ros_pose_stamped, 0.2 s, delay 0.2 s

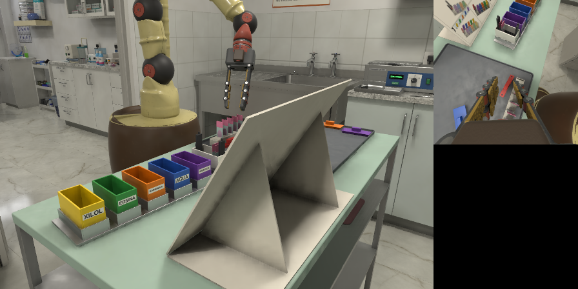R 400 -187 1015, 1 -48 -88, -100 -6 2, 38. Base. Camera 654 -1190 1226, -28 90 -32, 95 30 0
pose: {position: {x: 0.4002, y: -0.1874, z: 1.0154}, orientation: {x: 0.706, y: -0.664, z: 0.173, w: 0.174}}
gripper: {position: 0.0380}
base: {forward: 0.0000, left: 0.0000, turn_left: 0.000}

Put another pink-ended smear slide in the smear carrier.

pose: {position: {x: 0.3961, y: -0.1200, z: 1.0087}, orientation: {x: 0.597, y: -0.753, z: 0.169, w: 0.219}}
